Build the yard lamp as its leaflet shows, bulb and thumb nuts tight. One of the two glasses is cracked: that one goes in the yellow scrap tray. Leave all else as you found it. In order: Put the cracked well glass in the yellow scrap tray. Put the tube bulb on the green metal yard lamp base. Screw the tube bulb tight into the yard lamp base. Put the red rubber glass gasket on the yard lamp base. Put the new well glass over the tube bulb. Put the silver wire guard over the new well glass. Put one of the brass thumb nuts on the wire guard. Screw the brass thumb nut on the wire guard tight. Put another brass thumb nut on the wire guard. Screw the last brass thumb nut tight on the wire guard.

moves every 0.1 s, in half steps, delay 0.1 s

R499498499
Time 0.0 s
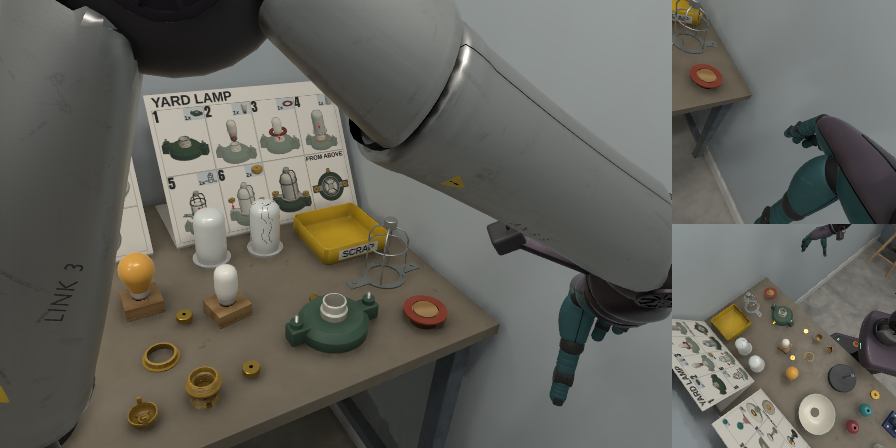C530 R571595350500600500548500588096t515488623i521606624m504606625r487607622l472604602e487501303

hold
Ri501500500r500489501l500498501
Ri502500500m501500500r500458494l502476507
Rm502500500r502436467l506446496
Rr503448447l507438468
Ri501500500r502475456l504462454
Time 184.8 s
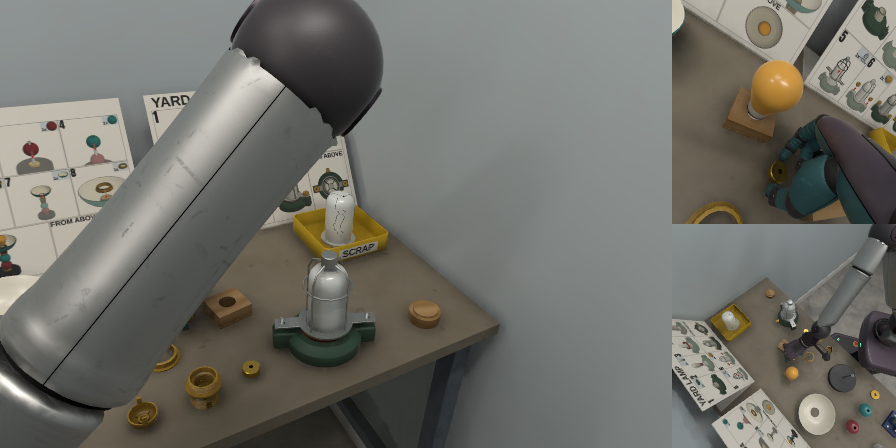C530 R449635406500600501472499596021t515521624i516572625m506543574r490540566l479539560e499519335

Ri500497500
Rt500504500i500496500
Rt500505500i500494500
Rt499505500i499496500
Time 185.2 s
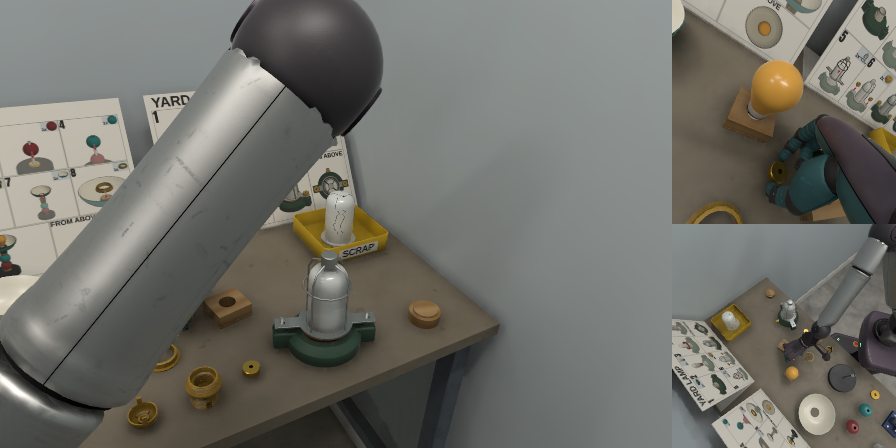C530 R449635406500600501472499596016t515525624i516569625m506543574r490540566l479539560e499519335

Rt500504500i500495500
Rt499500500i500494500
Rt500503499i500496499r500500499l500500499
Rt501508498i501492498m500500497r500500497l500500497
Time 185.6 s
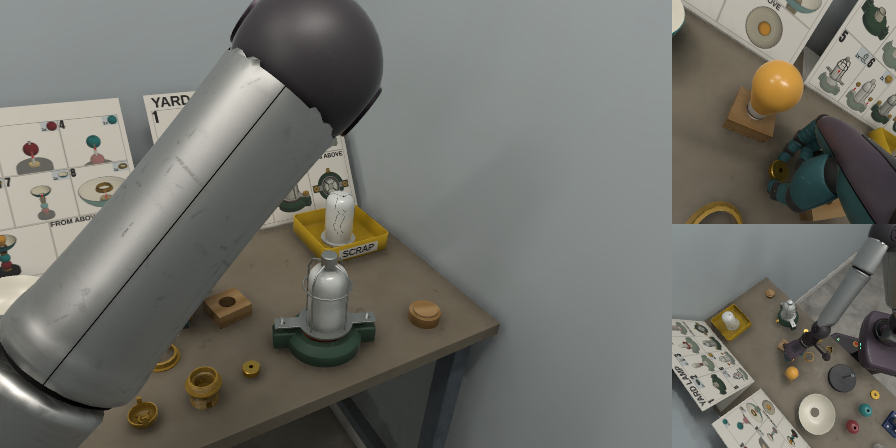C530 R449635406500600501472499596012t515527625i515565626m506543574r490540566l479539560e499519335

Rt501511497
Rt501511498i501492498m500500497r500500497l501500497
Rm500500497r500500497l501501497
Rm500500497r500500497
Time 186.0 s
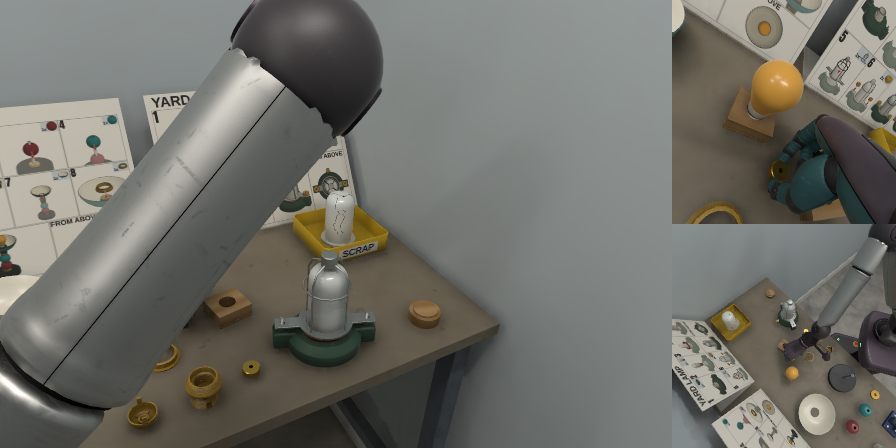C530 R449635406500600501472499596010t515528624i515564626m506544571r490540562l479540556e499519335

Rt501509498m500500497r500500497l500500498
Rm500500497r500500497l500500498
hold
R500498500m500500497r500501497l500501498
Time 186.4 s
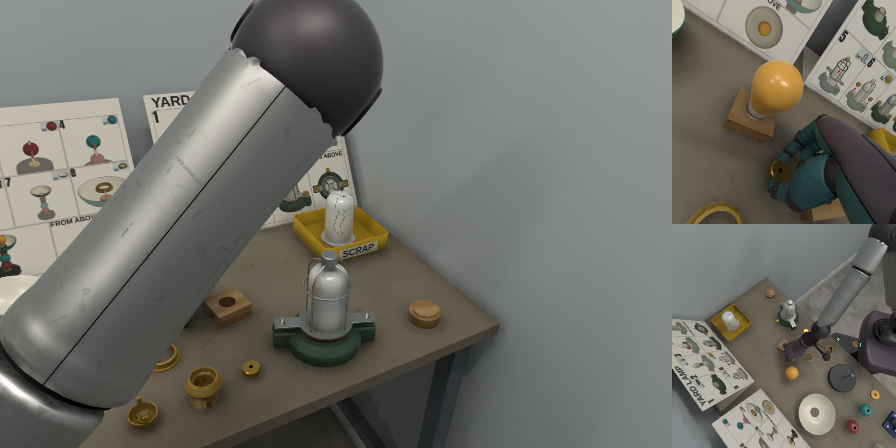C530 R449635406500600501472499596010t515528625i515564626m506544567r490540559l479540553e499519335

R500490500
R500478497m500500497l500501498
R500460497
R500448494m500501498r499501499l500501499
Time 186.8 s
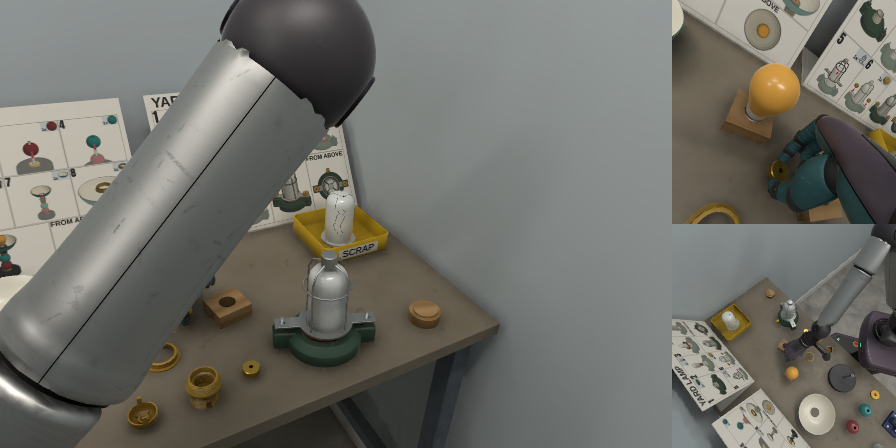C530 R449631406500600501472499596010t515529625i515564626m506544564r491541557l478541551e495515333

R499442496
R499442496
R500440500500500500500r500502499
R507430501
